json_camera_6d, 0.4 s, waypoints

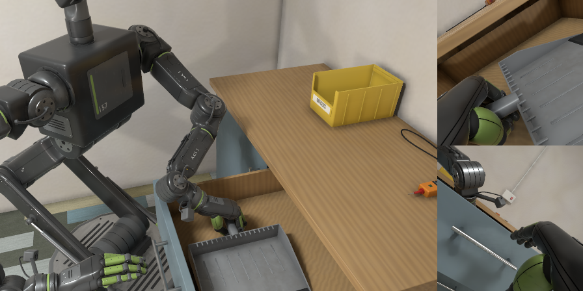R -202 290 888, 71 43 56, 64 -73 -24, 96, tips 15 -12 123, 21 106 124, 4 106 125, -13 107 122, -28 104 102. L 38 243 1080, 25 87 43, -95 31 -6, 0, tips 12 -50 118, 21 -51 123, 3 -54 123, -12 -58 120, -27 -66 109. Camera 814, 0 -83 -55
{"right": {"position": [-0.202, 0.290, 0.888], "rotation": [-0.307, -0.526, 0.793, 0.636, -0.733, -0.241], "gripper": 0.096, "thumb": [0.015, -0.012, 0.123], "index": [0.021, 0.106, 0.124], "middle": [0.004, 0.106, 0.125], "ring": [-0.013, 0.107, 0.122], "little": [-0.028, 0.104, 0.102]}, "left": {"position": [0.038, 0.243, 1.080], "rotation": [0.186, 0.389, -0.902, -0.950, 0.307, -0.064], "gripper": 0.000, "thumb": [0.012, -0.050, 0.118], "index": [0.021, -0.051, 0.123], "middle": [0.003, -0.054, 0.123], "ring": [-0.012, -0.058, 0.120], "little": [-0.027, -0.066, 0.109]}}

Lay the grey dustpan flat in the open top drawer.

{"right": {"position": [-0.202, 0.290, 0.889], "rotation": [-0.307, -0.528, 0.792, 0.642, -0.729, -0.237], "gripper": 0.096, "thumb": [0.015, -0.012, 0.123], "index": [0.021, 0.106, 0.124], "middle": [0.004, 0.106, 0.125], "ring": [-0.013, 0.107, 0.122], "little": [-0.028, 0.104, 0.102]}, "left": {"position": [0.039, 0.245, 1.082], "rotation": [0.192, 0.381, -0.905, -0.951, 0.302, -0.075], "gripper": 0.024, "thumb": [0.015, -0.027, 0.124], "index": [0.021, -0.064, 0.125], "middle": [0.004, -0.068, 0.126], "ring": [-0.012, -0.062, 0.122], "little": [-0.027, -0.064, 0.109]}}
